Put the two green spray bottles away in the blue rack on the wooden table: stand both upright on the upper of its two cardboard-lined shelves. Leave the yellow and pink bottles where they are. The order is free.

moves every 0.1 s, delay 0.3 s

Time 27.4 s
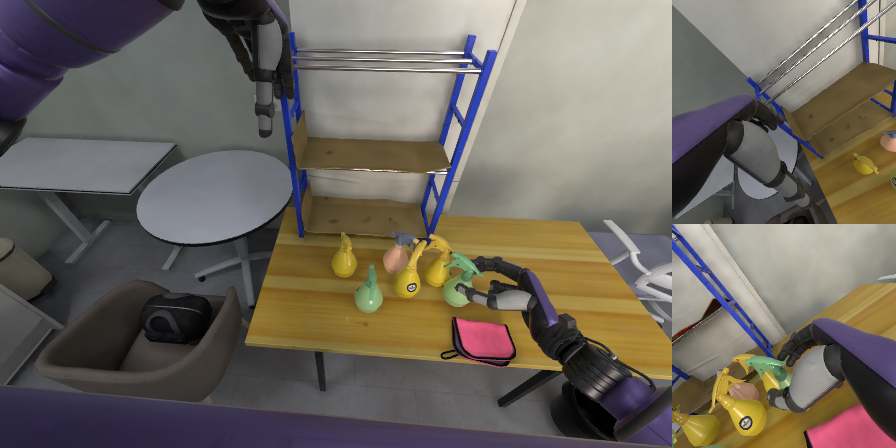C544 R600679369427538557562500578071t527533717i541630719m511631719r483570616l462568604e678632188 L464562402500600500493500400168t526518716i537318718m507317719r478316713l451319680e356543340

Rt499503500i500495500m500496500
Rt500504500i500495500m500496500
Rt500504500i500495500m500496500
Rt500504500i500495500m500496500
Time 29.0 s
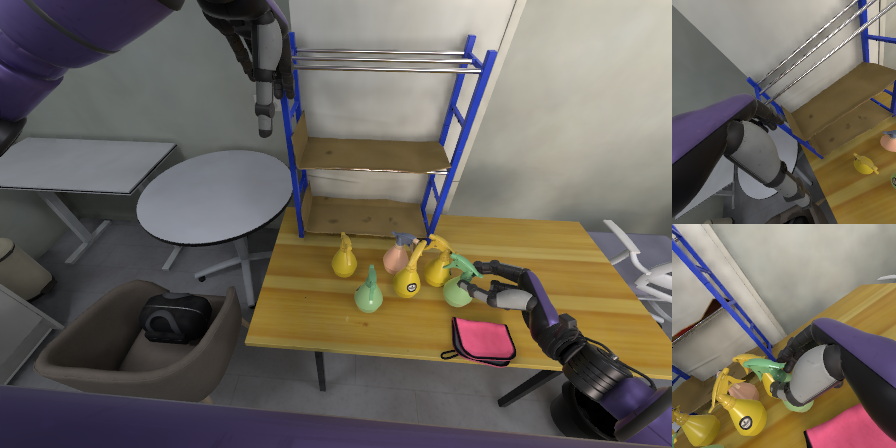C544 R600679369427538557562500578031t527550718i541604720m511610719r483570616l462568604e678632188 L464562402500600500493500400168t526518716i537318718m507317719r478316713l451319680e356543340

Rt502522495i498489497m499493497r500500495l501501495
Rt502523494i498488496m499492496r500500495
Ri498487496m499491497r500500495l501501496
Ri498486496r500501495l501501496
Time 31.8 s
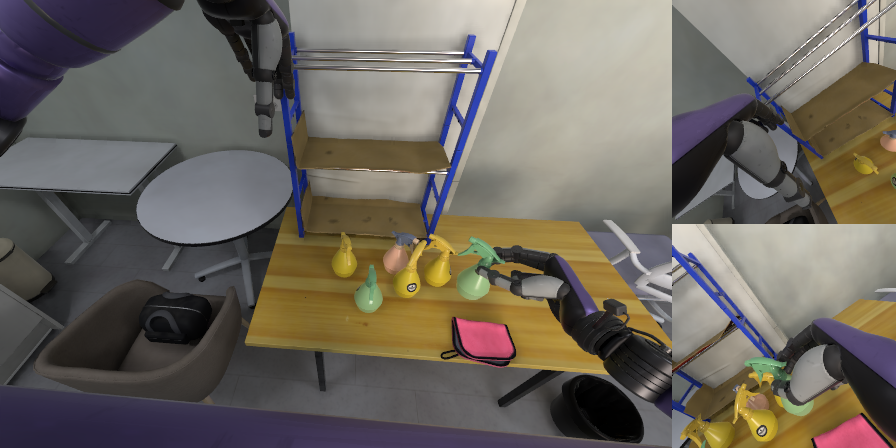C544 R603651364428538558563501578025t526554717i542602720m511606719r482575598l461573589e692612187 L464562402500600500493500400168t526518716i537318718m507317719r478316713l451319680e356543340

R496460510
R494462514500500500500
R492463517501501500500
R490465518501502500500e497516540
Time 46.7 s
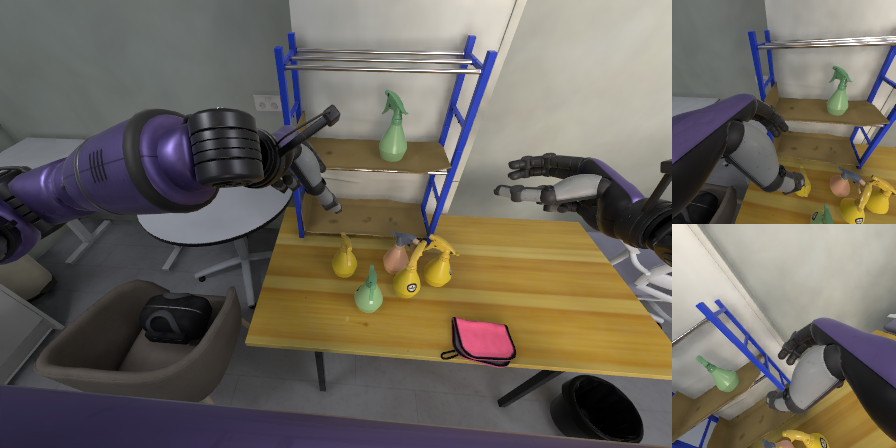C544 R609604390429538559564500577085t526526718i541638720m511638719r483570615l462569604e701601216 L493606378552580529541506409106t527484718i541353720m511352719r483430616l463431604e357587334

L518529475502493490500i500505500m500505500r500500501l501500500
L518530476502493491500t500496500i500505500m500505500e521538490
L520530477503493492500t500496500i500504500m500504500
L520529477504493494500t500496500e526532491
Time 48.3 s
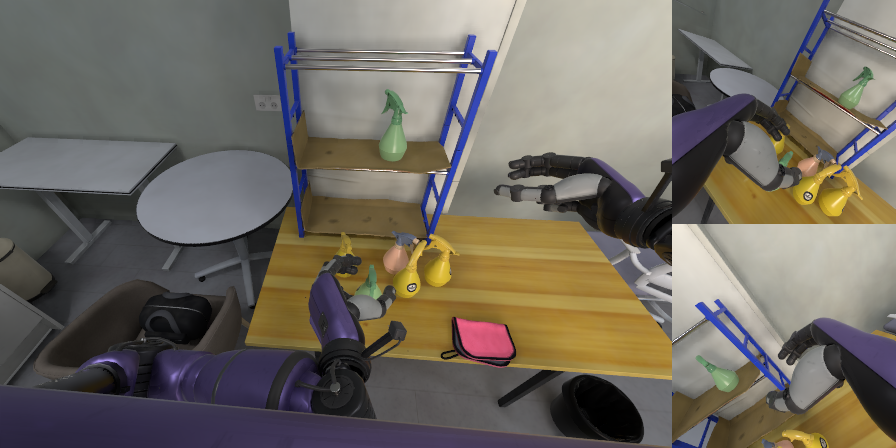C544 R609603390429538559564500577085t526526718i541638720m511638719r483570615l462569604e701601216 L520653346558544569576502435085t526474717i541362719m511363719r483430616l462431605e395662281

L500515498501498498500e500509474
hold
hold
L499500500
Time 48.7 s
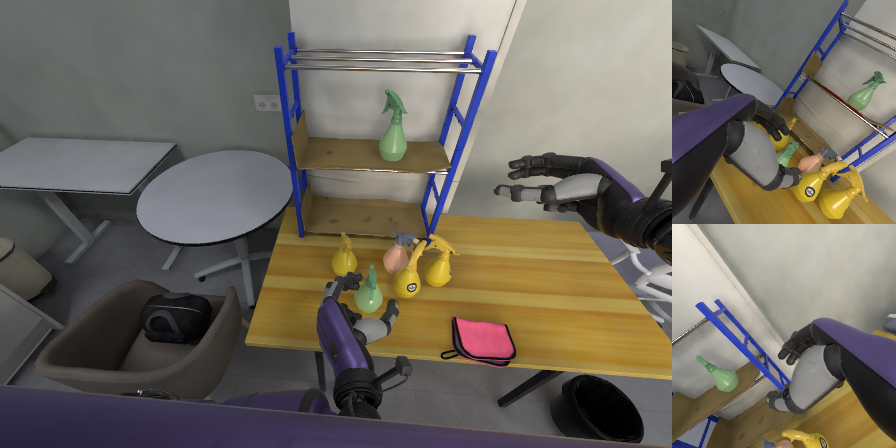C544 R609603390429538559564500577085t526526718i541638720m511638719r483570615l462569604e701601216 L522664344555536576581501441085t526474717i541362719m511363719r483430616l462431605e397669264

hold
hold
L499502502t500502500i500498500m500497500e500501499
L499505504e499502493
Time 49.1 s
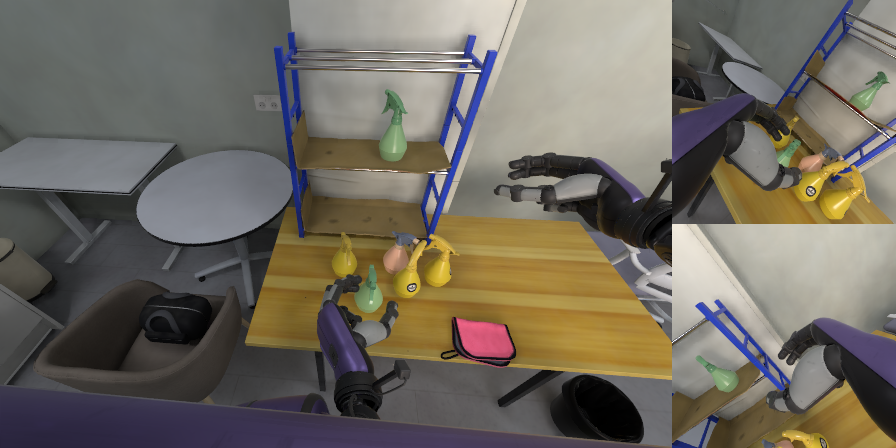C544 R609603390429538559564500577085t526526718i541638720m511638719r483570615l462569604e701601216 L521665344555536575581500441085t526474717i541362719m511363719r483430616l462431605e396669263

L499508506e498503488
L498509508t501500500m500501500
L498512511m500501500
L498513514t500499500m501500500
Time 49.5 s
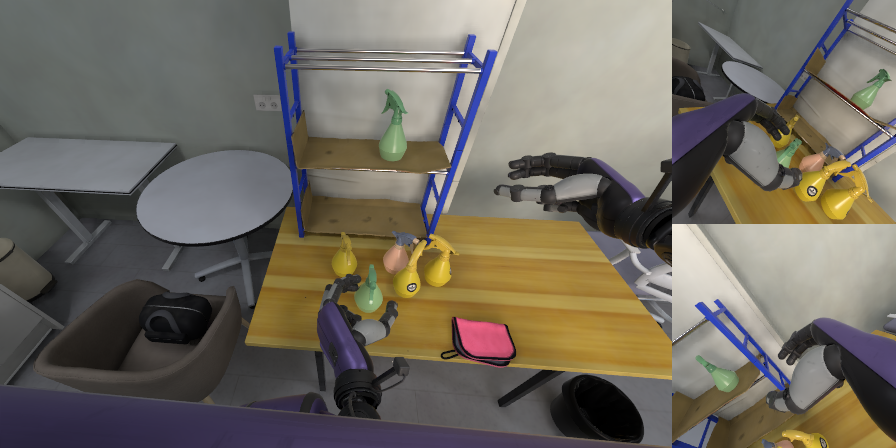C544 R609603390429538559564500577085t526526718i541638720m511638719r483570615l462569604e701601216 L521667346555536575581500441089t526476717i541361719m511360719r483430616l462431605e396671259

L499512515t500496500i500502500m500501500r500500498l501500499
L500511515t500497500i500503500m500503500r500500499l501500500
L501510515t500495500l501500499
L502510516t500487499i500506500m500507499r500499496l500499496e503497513
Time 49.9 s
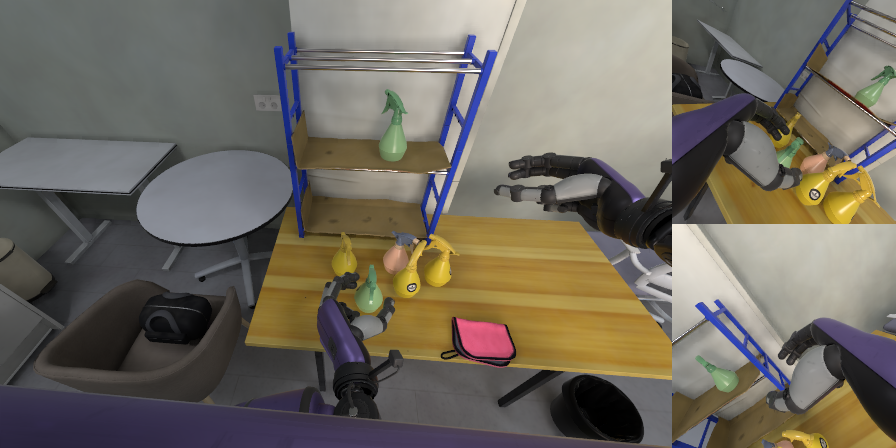C544 R609603390429538559564500577085t526526718i541638720m511638719r483570615l462569604e701601216 L521673353555535575581500441086t527473717i541362719m511361719r483430615l463431604e395670259

L503509515t500498500i500501500m500501500r500500501l500501500
L503507513t500493499i500506499m500505499r500500498l500500498
L503504509t500505501i500501500m500500501r500500503l500501502
L502502506
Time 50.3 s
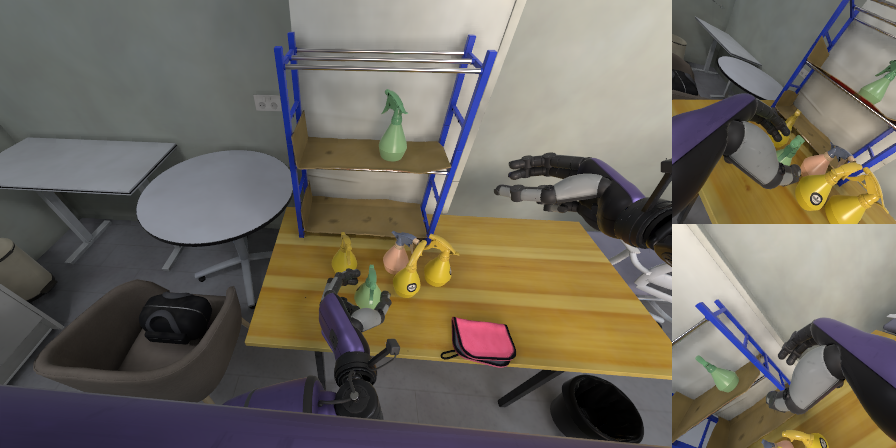C544 R609603390429538559564500577085t526526718i541638720m511638719r483570615l462569604e701601216 L522677359555535576581500441072t527465717i541366719m511367719r483429613l463431602e396670262

L501501503l501500502
Lt500501500
hold
hold
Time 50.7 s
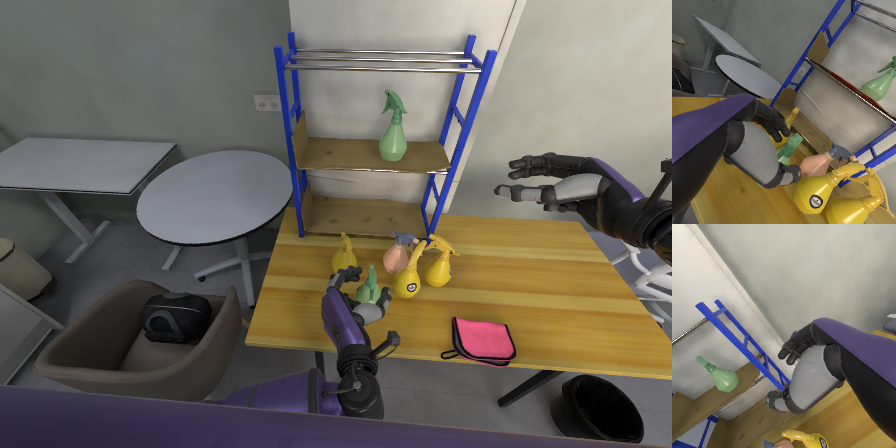C544 R609603390429538559564500577085t526526718i541638720m511638719r483570615l462569604e701601216 L523678363555536575581500441076t526469718i541367719m511367720r483429616l463432604e397669263

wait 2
L500499498
hold
L500499498
hold
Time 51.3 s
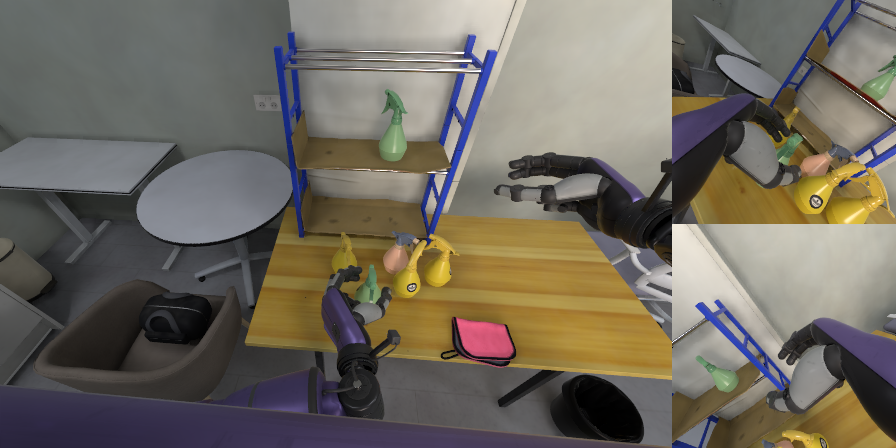C544 R609603390429538559564500577085t526526718i541638720m511638719r483570615l462569604e701601216 L523678363555536575581500441076t526469718i541367719m511367720r483429616l463432604e397669263

hold
L501499500t500495500i500505500m500506500
L502500502
Lt500495500i500505500m500506500e503497509
Lt500496500i500505500m500506500
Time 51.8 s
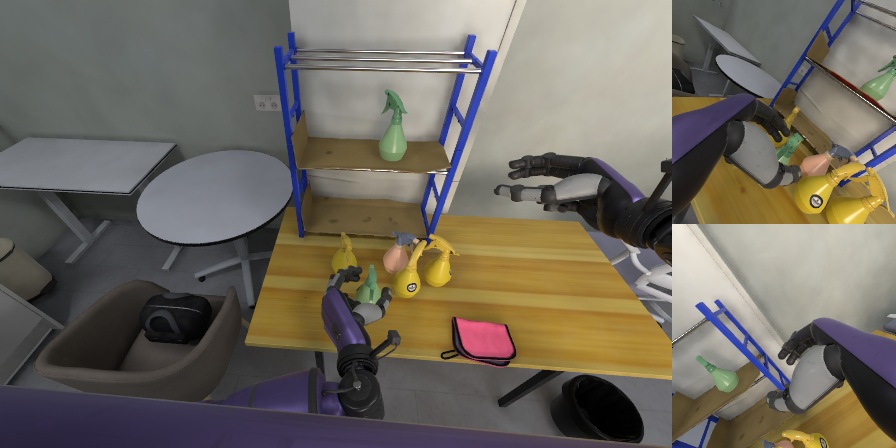C544 R609603390429538559564500577085t526526718i541638720m511638719r483570615l462569604e701601216 L523678363555536575581500441073t527468718i541369719m511368720r483429616l463432604e397670263

Lt500496500i500505500m500506500
Lt500496500i500505500m500506500
Lt499495500i500505500m500506500
Lt499495500i500505500m500506500
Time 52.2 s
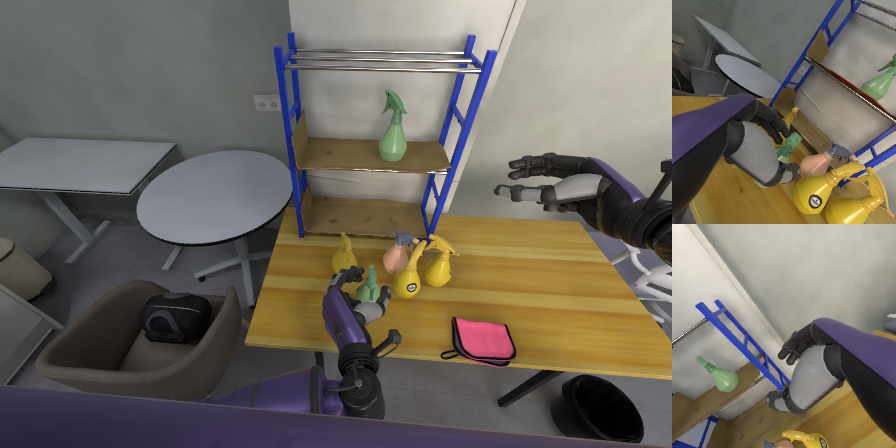C544 R609603390429538559564500577085t526526718i541638720m511638719r483570615l462569604e701601216 L523679363555536575581500441061t527463718i541375719m511376720r483429616l463432604e397669264

Lt500495500i500505500m500506500
Lt500495500i500505500m500506500
Lt500495500i500505500m500506500
Lt500494500i500505500m500506500
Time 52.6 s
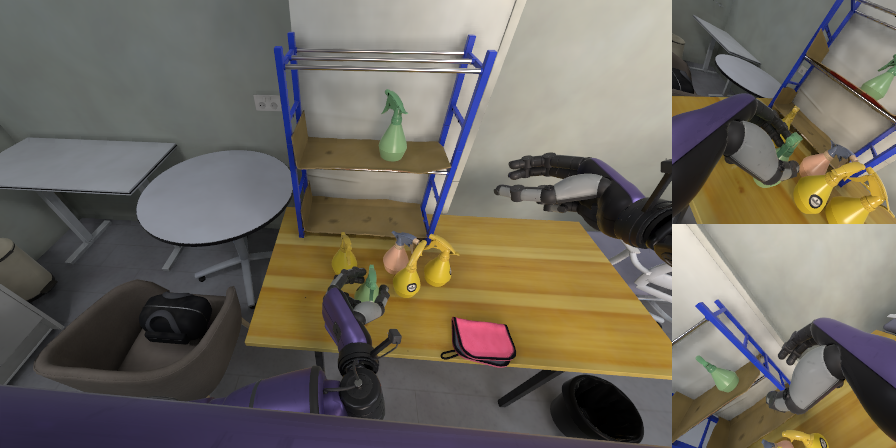C544 R609603390429538559564500577085t526526718i541638720m511638719r483570615l462569604e701601216 L523679363555536575581500441046t526456718i541382719m511385720r483429616l463432604e397669264

Lt500494500i500505500m500506500
Lt500494499i500505500m500506499
Lt500500499i500505500m500501499
Li500505500
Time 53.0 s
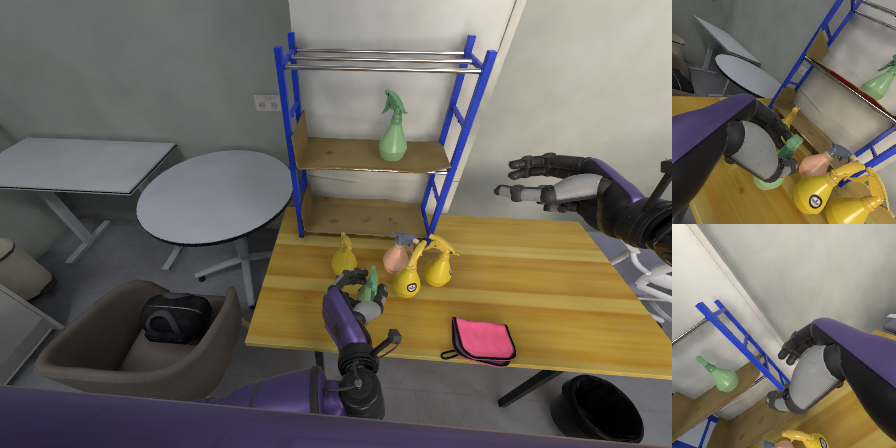C544 R609603390429538559564500577085t526526718i541638720m511638719r483570615l462569604e701601216 L523679363555536575581500441034t526450718i541388719m511391720r483429616l463432604e397669264

Li500505500
Li500505500
Li500505500
Li500502500
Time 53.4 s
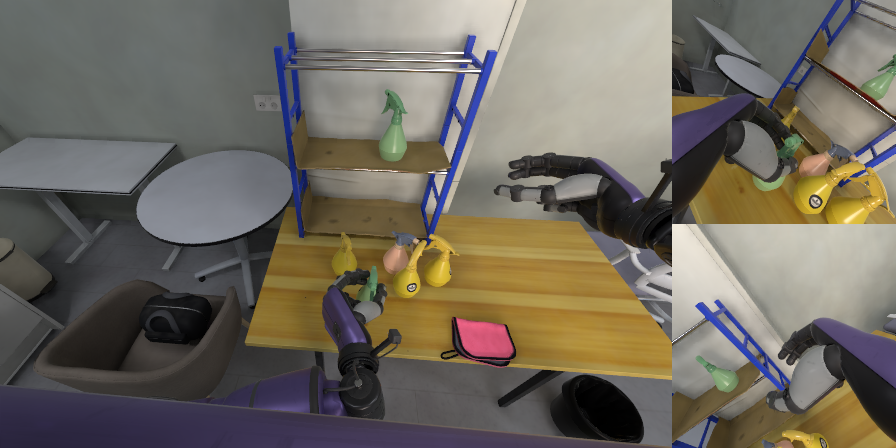C544 R609603390429538559564500577085t526526718i541638720m511638719r483570615l462569604e701601216 L523679363555536575581500441031t526451717i541396719m511392720r483429616l463432604e397669264

Lt501492499i500503499m500504499r500500498l500500499
Lt501485497i499506498m499507498r500500495l501500496
Lt502479495i498509496m499509496r500500495l501499495
Lm499509496r500500495l501499496
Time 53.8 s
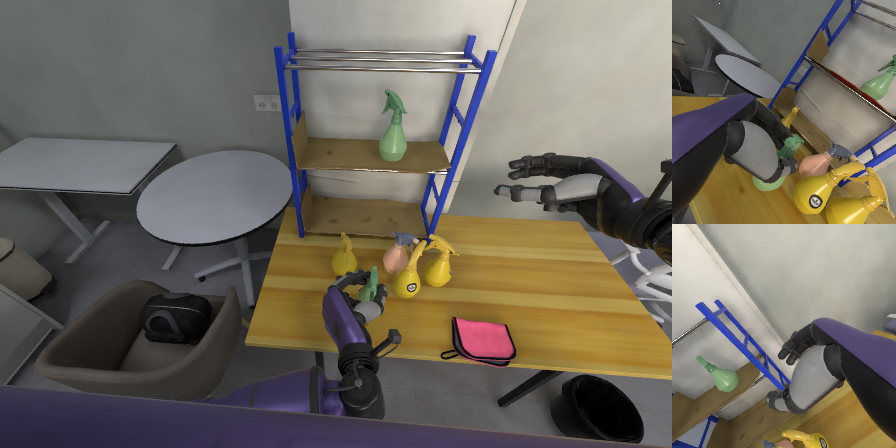C544 R609603390429538559564500577085t526526718i541638720m511638719r483570615l462569604e701601216 L523679363555536575581500441029t526450717i542398720m511393719r483429615l463432604e397669264

Lt502479494i498510496m500510495r500500495l501499496
Lm500510496r499499495l501499496
Lt502480495r499499495l501499496
Lr500499495l500499496
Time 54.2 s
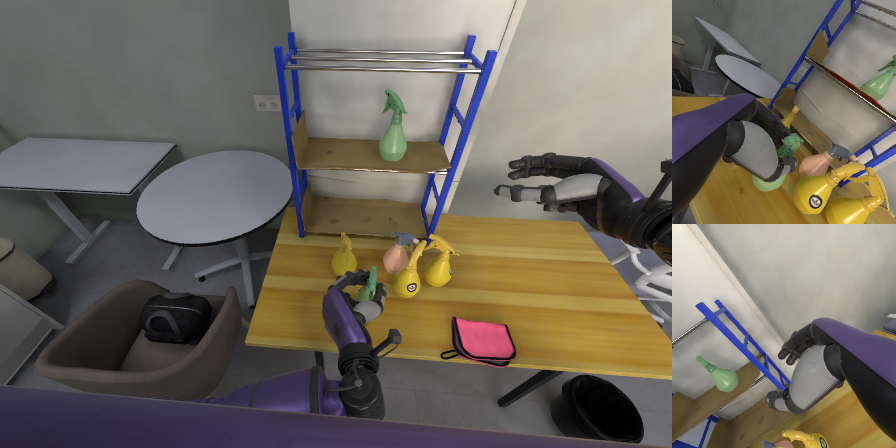C544 R609603390429538559564500577085t526526718i541638720m511638719r483570615l462569604e701601216 L523679363555536575581500441026t526448717i541399719m511393719r483429610l463431598e397669264

Lr500499495l500499496
hold
L500499499r499498497l500499497
L500497498
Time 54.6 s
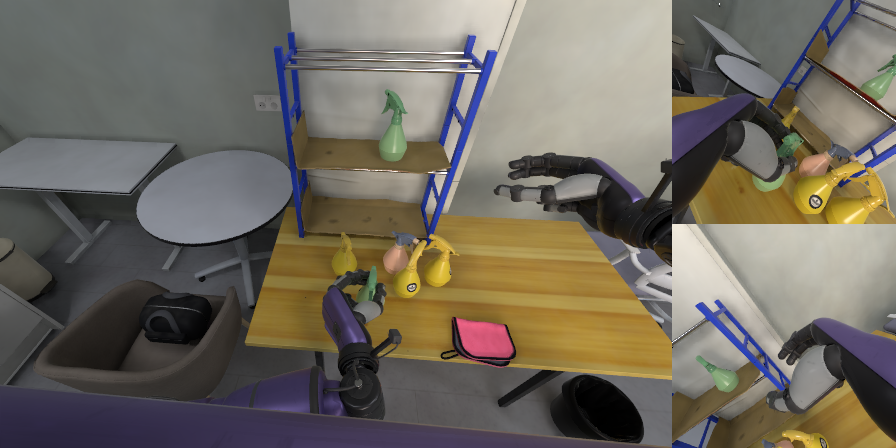C544 R609603390429538559564500577085t526526718i541638720m511638719r483570615l462569604e701601216 L523679363555536575581500441025t527447717i541398719m511393719r483429602l463429592e397669264

L500494498r499498498l500499498
L500490497r499498498l500499499
L500487497
L500485498
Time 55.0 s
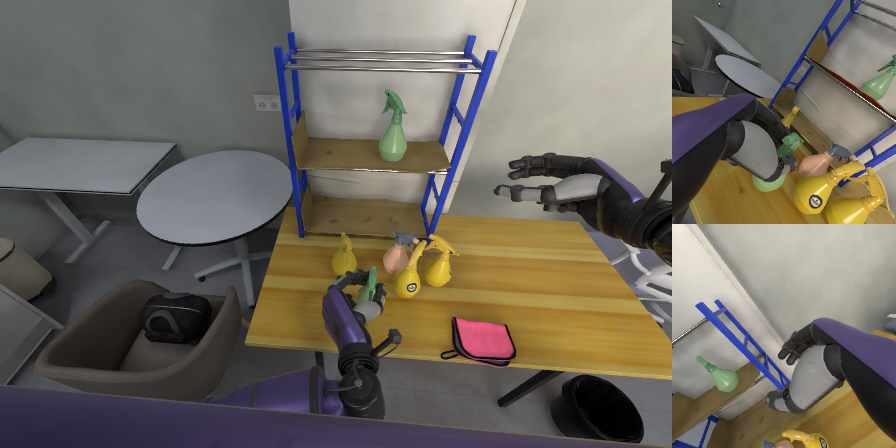C544 R609603390429538559564500577085t526526718i541638720m511638719r483570615l462569604e701601216 L523678363555536575581500441024t526447717i541399719m511395718r482427599l462428589e397669264

L500483500e504497510
L501478500
L501473501
L501468502e507496514
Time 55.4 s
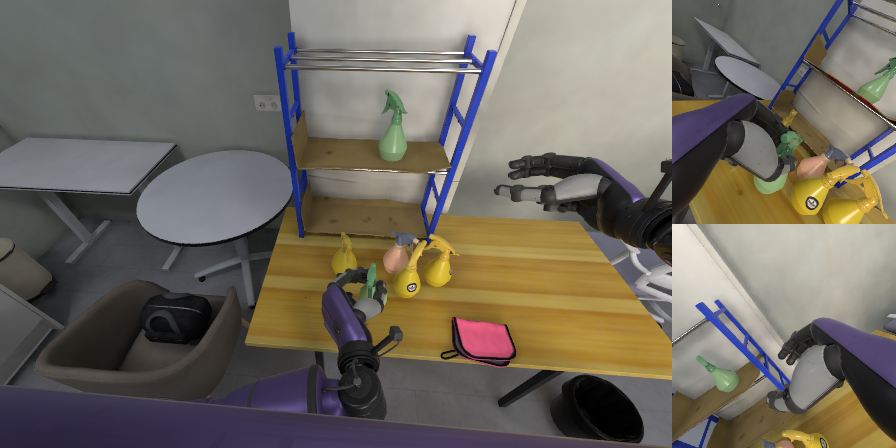C544 R609603390429538559564500577085t526526718i541638720m511638719r483570615l462569604e701601216 L523672363555536575581500441024t526447717i541399719m511395718r482426598l461427589e398669265

L500465503
L498463505e508495517
L498462505
L497462507e508493519
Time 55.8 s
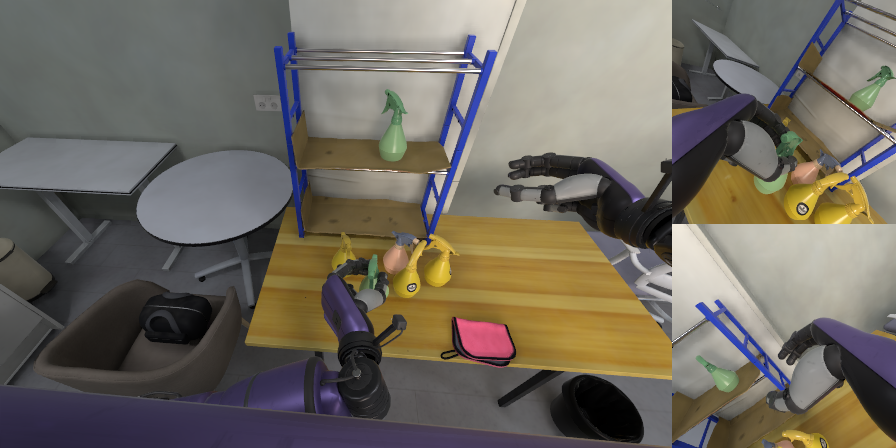C544 R609603390429538559564500577085t526526718i541638720m511638719r483570615l462569604e701601216 L523661364555536575581500441024t526447717i541399719m511395718r482426598l461427589e400668268

L497463509
L496464511e507492520
L496465512
L494467514e505490521
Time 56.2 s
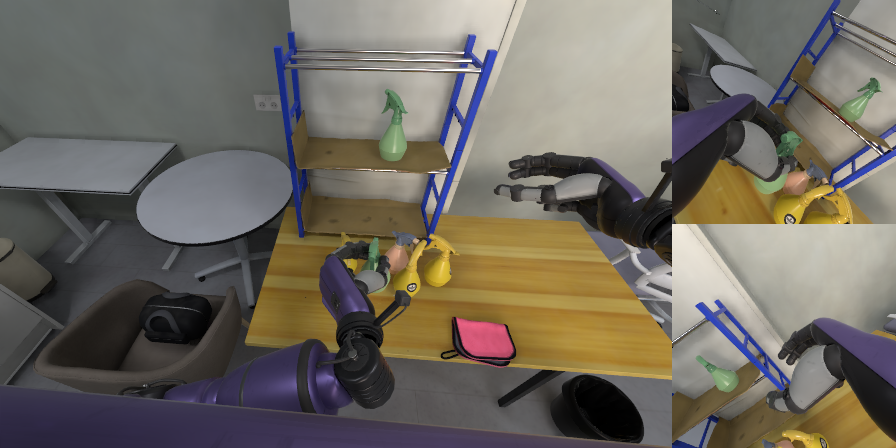C544 R609603390429538559564500577085t526526718i541638720m511638719r483570615l462569604e701601216 L522643367555537575581499441024t526447717i541399719m511395718r482426598l461427589e403666274

L494468517502499500500
L493469520
L493470521e502488523
L491471521502499499500
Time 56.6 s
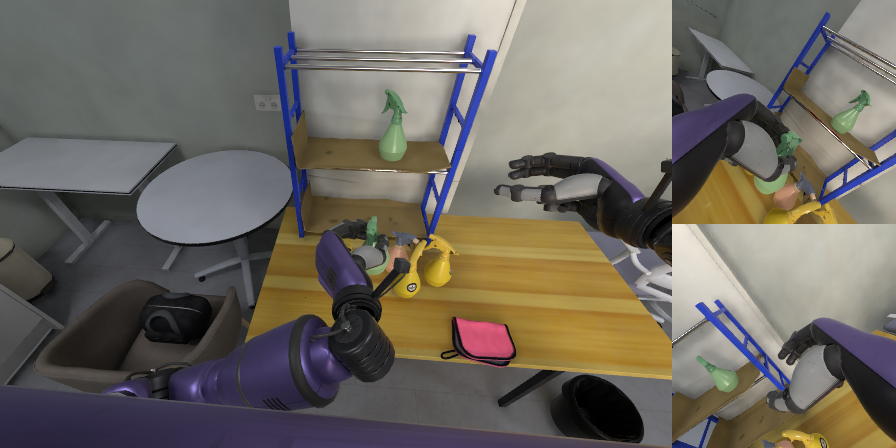C544 R609603390429538559564500577085t526526718i541638720m511638719r483570615l462569604e701601216 L520629374555537575581500441024t526447717i541399719m511395718r482426598l461427589e406663282

L490472521
L490473521e501488522
L490472522501498500500
L489474523
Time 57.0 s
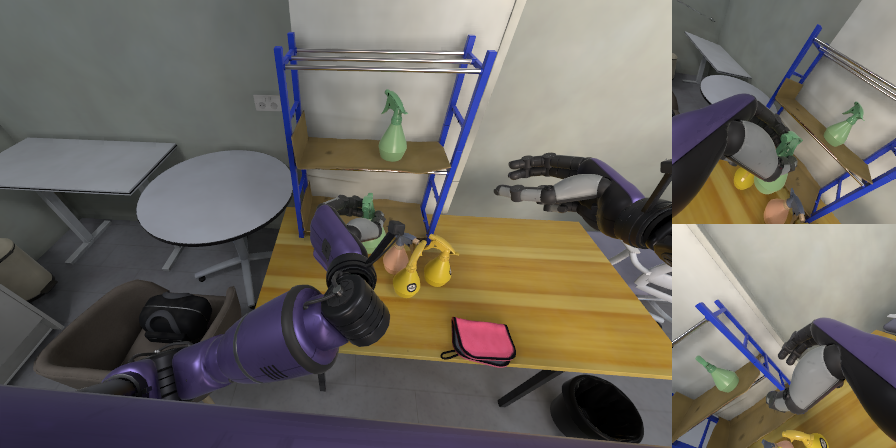C544 R609603390429538559564500577085t526526718i541638720m511638719r483570615l462569604e701601216 L517619382555536576581500441024t526447717i541399719m511395718r482426598l461427589e408659289

L489474523501498500500e500485520
L487473523
L486473523
L486475523501499500500e497486519
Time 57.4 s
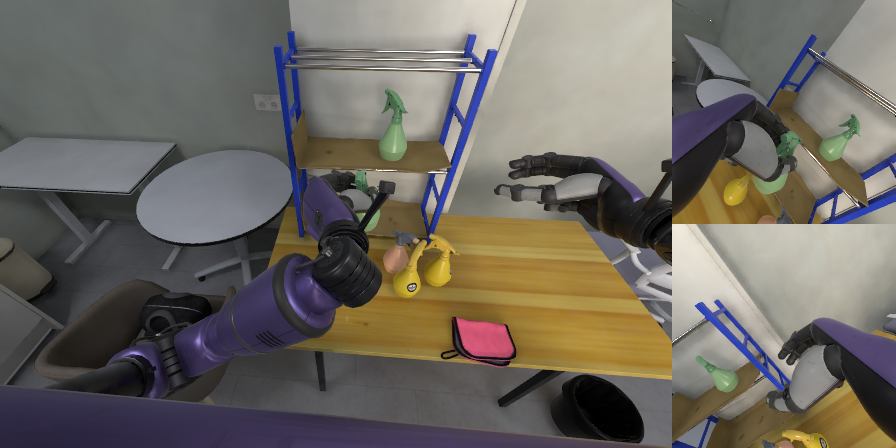C544 R609603390429538559564500577085t526526718i541638720m511638719r483570615l462569604e701601216 L512606394554536576582500442024t526447717i541399719m511395718r482426598l461427589e409653298

L486475523501498500500
L485473521
L486472518501498500500e499484518
L487474514
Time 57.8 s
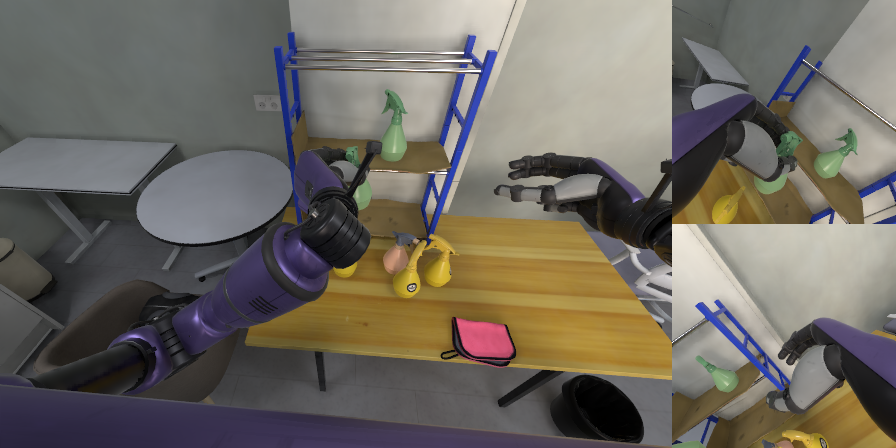C544 R609603390429538559564500577085t526526718i541638720m511638719r483570615l462569604e701601216 L506596405553536577583500444024t526446717i541399719m511395718r482426598l461427589e408648305

L488477511
L490482507
L493485504
L496491501
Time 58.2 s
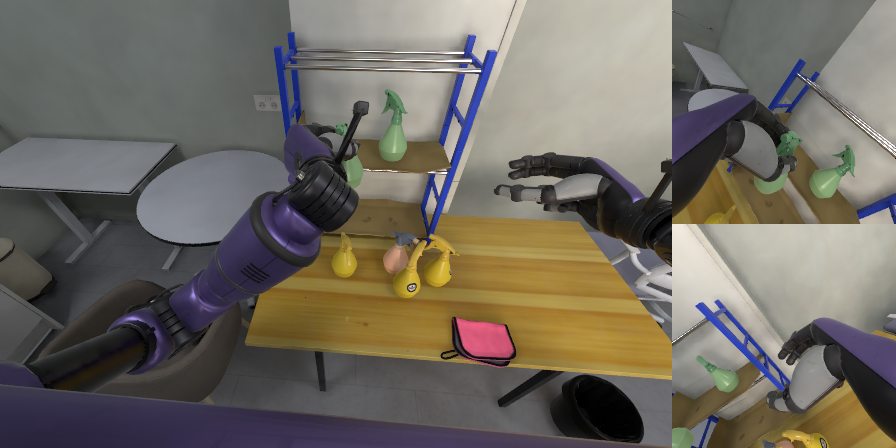C544 R609603390429538559564500577085t526526718i541638720m511638719r483570615l462569604e701601216 L501587411552536578583500445024t526446717i541399719m511395718r482426598l461427589e408642312

hold
hold
L500499498501499500500
Le499497503
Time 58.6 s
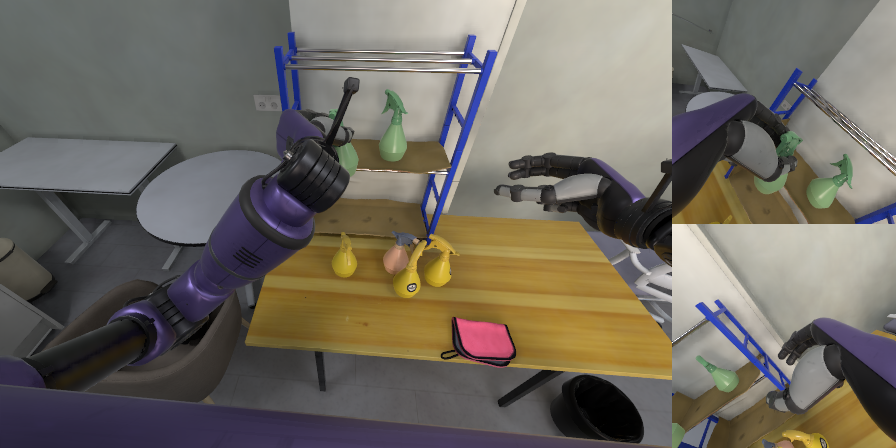C544 R609603390429538559564500577085t526526718i541638720m511638719r483570615l462569604e701601216 L498582414552536578583500445024t526446717i541399719m511395718r482426598l461427589e408641313

hold
L500499500
L502500503
L503500507499500501500t501481494m499507497r500499499
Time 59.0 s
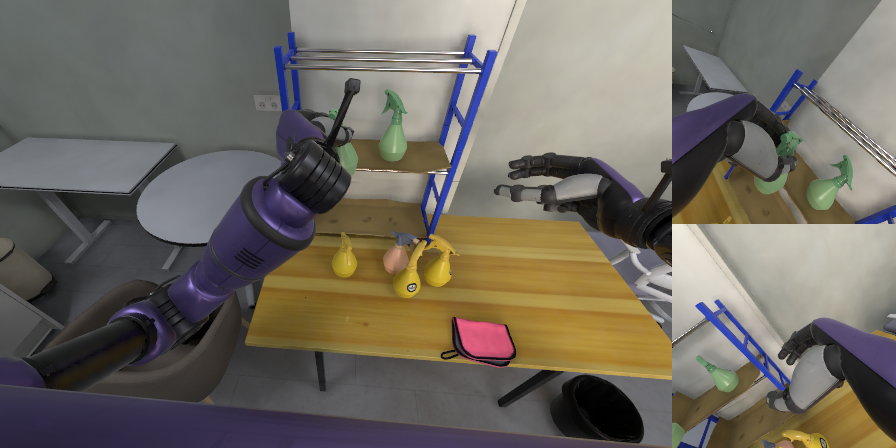C544 R609603390429538559564500577085t526526718i541638720m511638719r483570615l462569604e701601216 L498582413551535579584500445024t526446717i541399719m511395718r482426598l461427589e408640314

L505500512500500502500e501493508
L507500516500500502500
L508501521500500503500
L508500524501500503500e502489509
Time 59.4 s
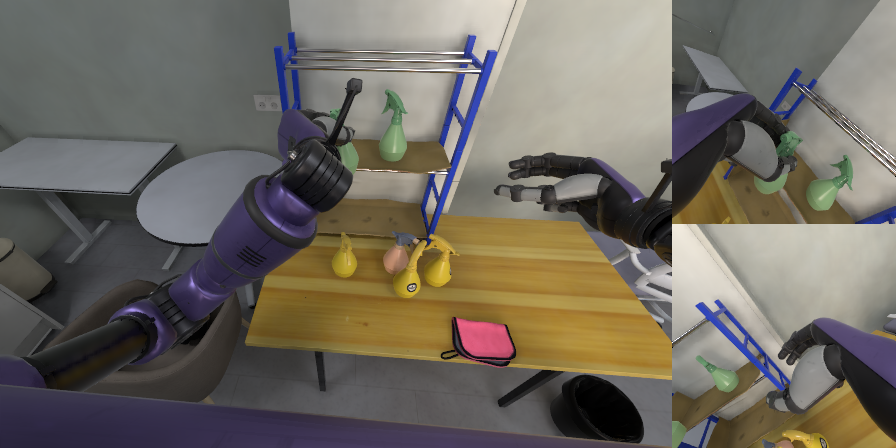C544 R609603390429538559564500577085t526526718i541638720m511638719r483570615l462569604e701601216 L499582417550536578584501446023t526446717i541398719m511394719r482425598l461427589e409639315

L508501525501500503500
L507501525501500503500
L507502525e503490509
L507501525501501502500
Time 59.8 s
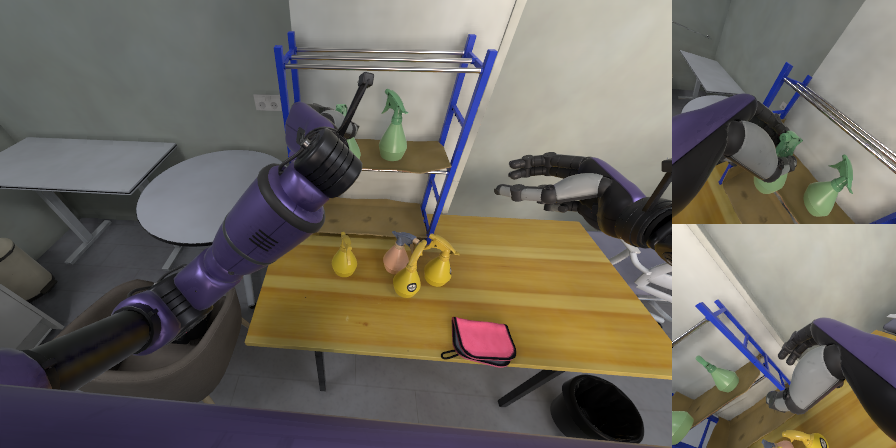C544 R609603390429538559564500577085t526526718i541638720m511638719r483570615l462569604e701601216 L503584428548538579584505446023t526446716i541398719m511394719r482425598l461427589e411635319

L506500525501501503500
L505501524500500503500
L505501524e505490509
L505502524501500500500
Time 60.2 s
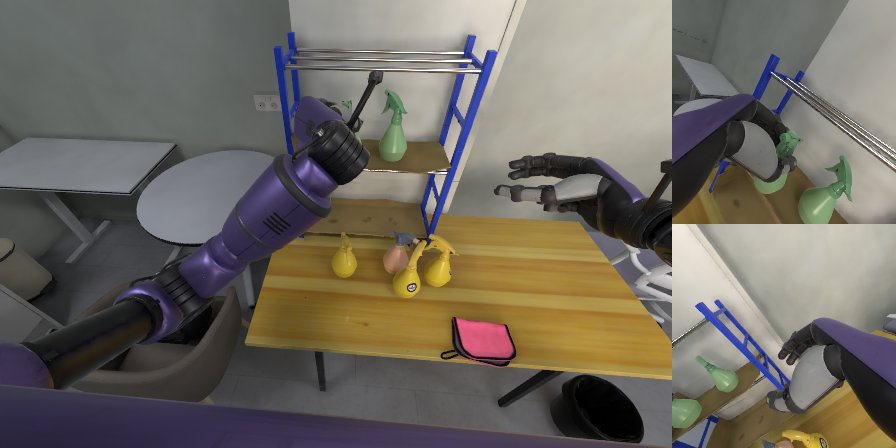C544 R609603390429538559564500577085t526526718i541638720m511638719r483570615l462569604e701601216 L505585438547540579583508446023t526446716i541398719m511394719r482425598l461427589e412631322

L504503522
L503503518
L502502513e503493504
L502501509
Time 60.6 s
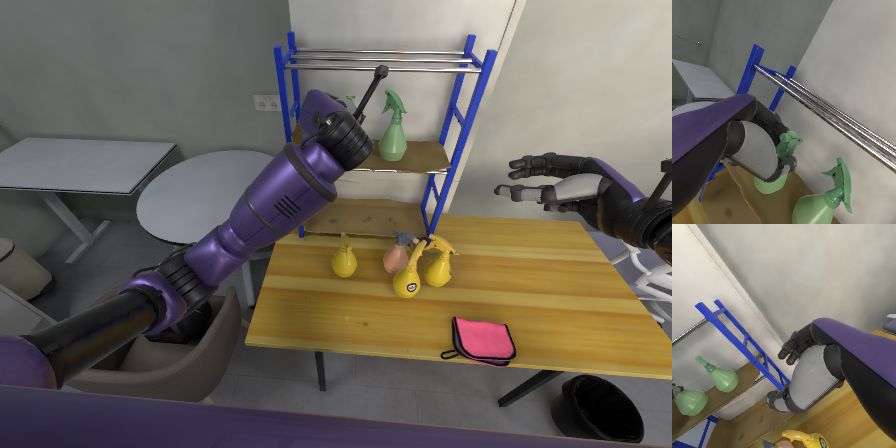C544 R609603390429538559564500577085t526526718i541638720m511638719r483570615l462569604e701601216 L508587451546541578583510446023t526446716i541398719m511394719r482425598l461427589e415627325

L501500504
hold
hold
hold
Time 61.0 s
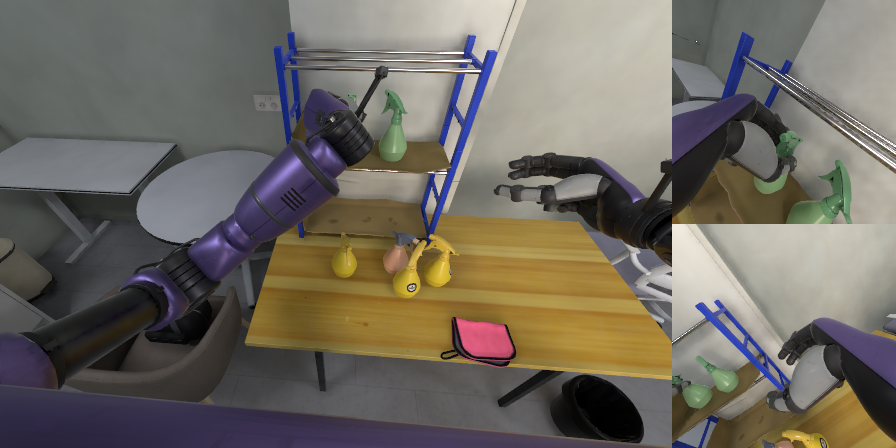C544 R609603390429538559564500577085t526526718i541638720m511638719r483570615l462569604e701601216 L509588456546541579583510446023t526446716i541398719m511394719r482425598l461427589e415626326

hold
hold
hold
L500500498
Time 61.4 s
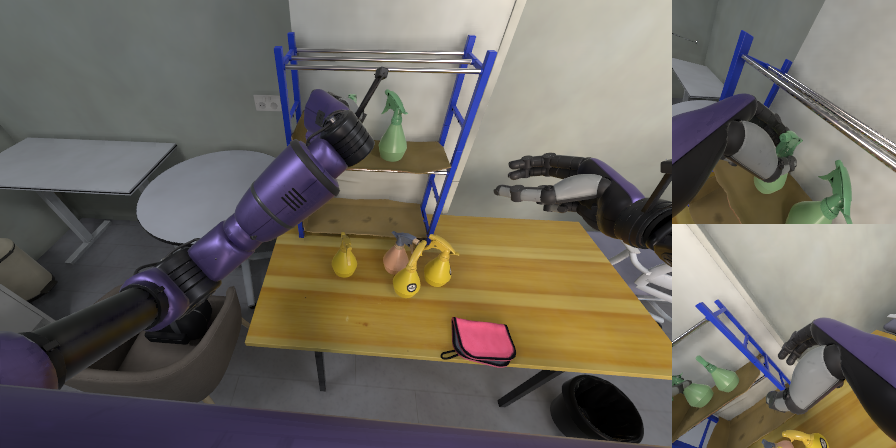C544 R609603390429538559564500577085t526526718i541638720m511638719r483570615l462569604e701601216 L509588456547541579583510446023t526446716i541398719m511394719r482425598l461427589e415627326

hold
L500501499
L500501499
L499502498
L499502498
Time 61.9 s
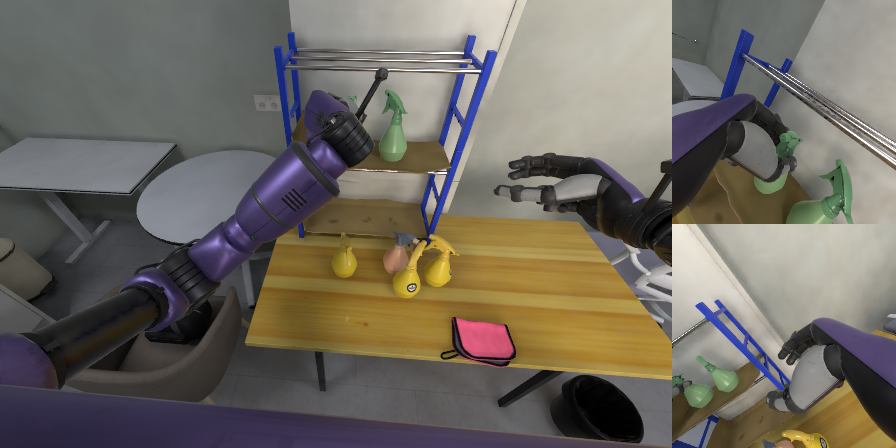C544 R609603390429538559564500577085t526526718i541638720m511638719r483570615l462569604e701601216 L509589456547541579583510446023t526446716i541398719m511394719r482425598l461427589e415627326

L499502498
L500502499
L500502499
L500502499t503482495i498511496m500508497
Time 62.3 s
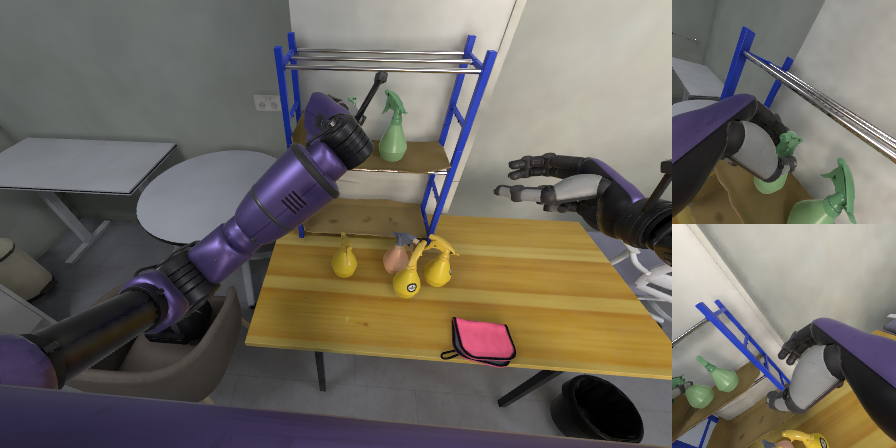C544 R609603390429538559564500577085t526526718i541638720m511638719r483570615l462569604e701601216 L508591456547540579583510446023t526446716i541398719m511394719r482425598l461427589e415628325

L500501498
L499501498
L499502499
L500503499
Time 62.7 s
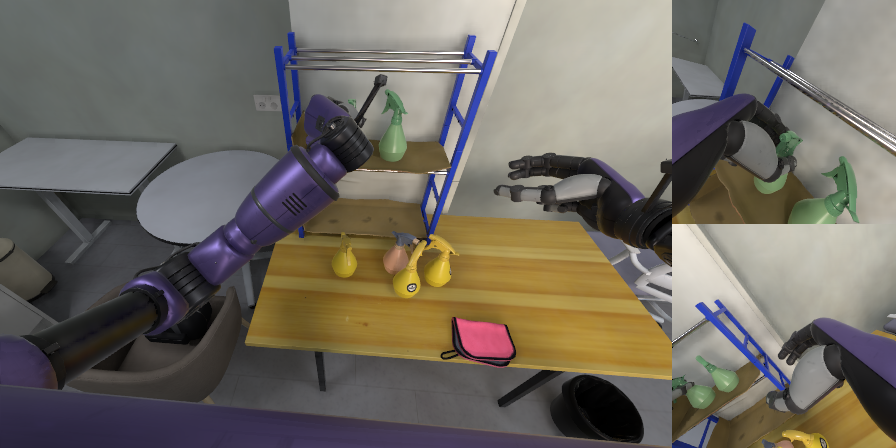C544 R609603390429538559564500577085t526526718i541638720m511638719r483570615l462569604e701601216 L509592456547540579583510446023t526446716i541399719m511395719r482425598l461427589e415628324

L500504499
R500499498 L500499498
hold
hold
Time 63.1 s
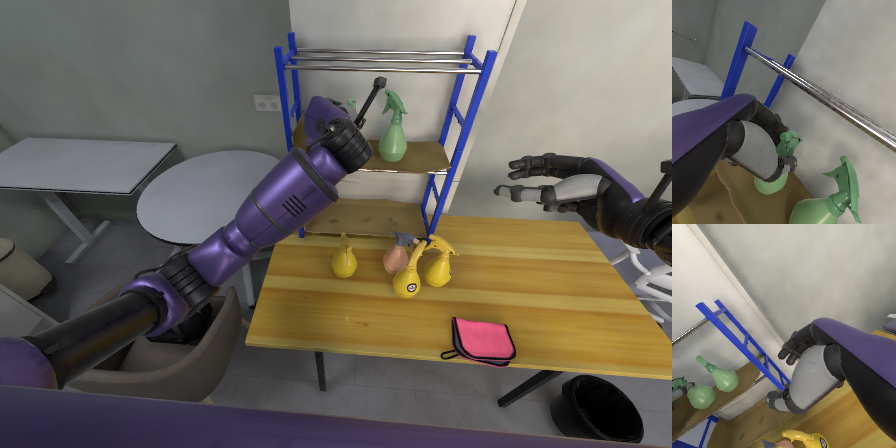C544 R609603390429538559564500577085t526526718i541638720m511638719r483570615l462569604e701601216 L508593456547540579583510446023t527446716i542398719m511395719r482425598l461427589e415629324

L500499499
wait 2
Lt501489498i499507498m500505499
Lt500498500i500501500m500501500
Lt500501500i500499500m500499500l500500501
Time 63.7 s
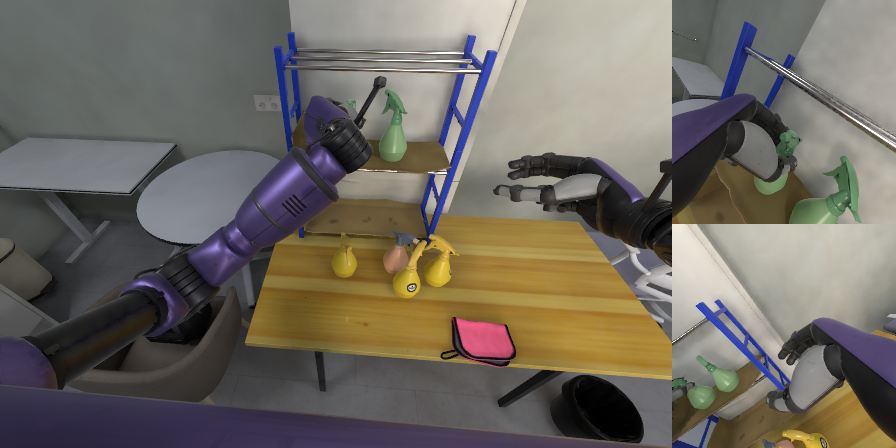C544 R609603390429538559564500577085t526526718i541638720m511638719r483570615l462569604e701601216 L508592456547540579583510446025t527447717i542397719m511394719r482425598l461427589e415629324

L501499499t500502500i500498500m500497500l500500501
Lt500503499i500497499m500496499l501500500
Lt500506500i500491500m500492500r500501503l501501502
Lt500507500i500486500m500491500
Lt500503501i500490501r500503510l502503509
Lt500500501r500502507l501502505
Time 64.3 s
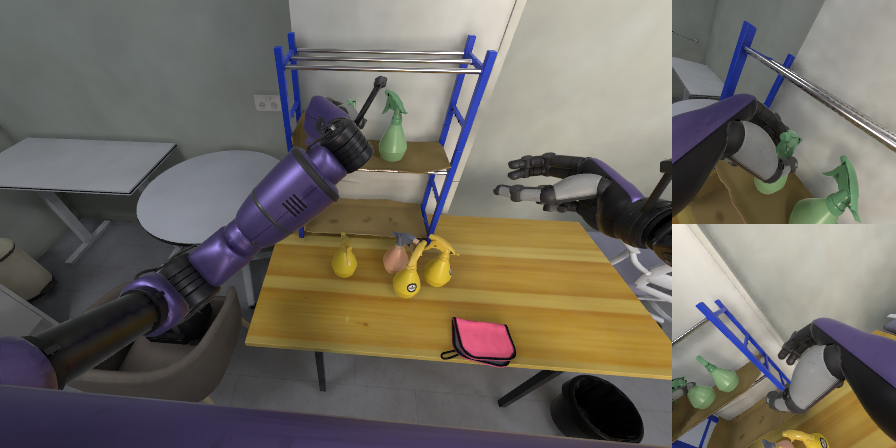C544 R609603390429538559564500577085t526526718i541638720m511638719r483570615l462569604e701601216 L508593456546541579583510446034t527451716i542393719m511389718r482425598l461427589e415629324

Ll501502509
Lt500506500i500493499m500493500r500500504l501502507
Lt500515500i500485500m499484501l502502505
Lt500522500i500478500m499478501r500500504l501500503
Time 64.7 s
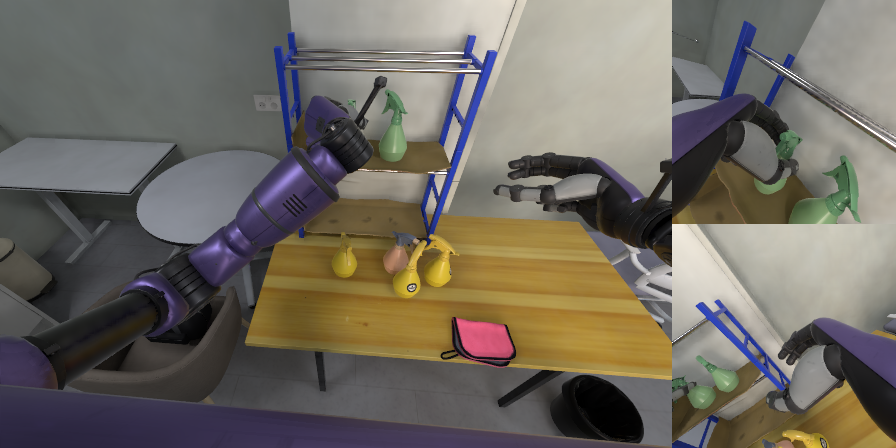C544 R609603390429538559564500577085t526526718i541638720m511638719r483570615l462569604e701601216 L509593456547540579583510446045t527454718i542382720m512383719r482428607l462430598e415629324

Lr500500504
hold
Lr500501503
hold
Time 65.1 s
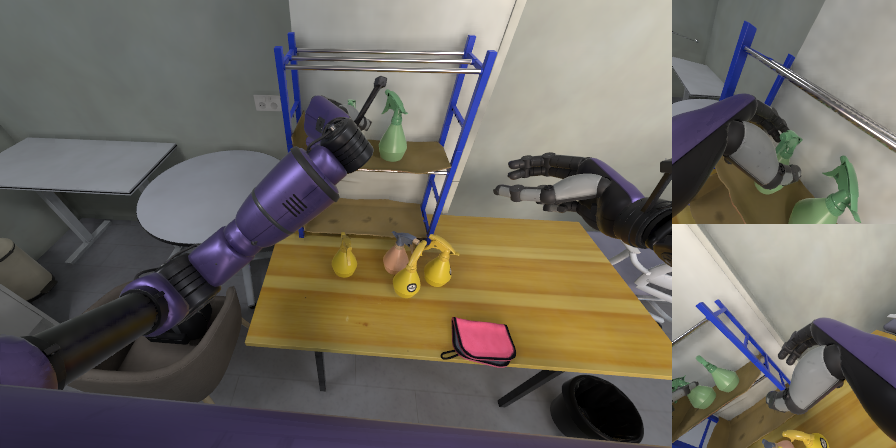C544 R609603390429538559564500577085t526526718i541638720m511638719r483570615l462569604e701601216 L508593456547540579583510446090t526476718i542360719m511359720r483428613l463431604e415629324

hold
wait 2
L499498492
L498498485
L497498479
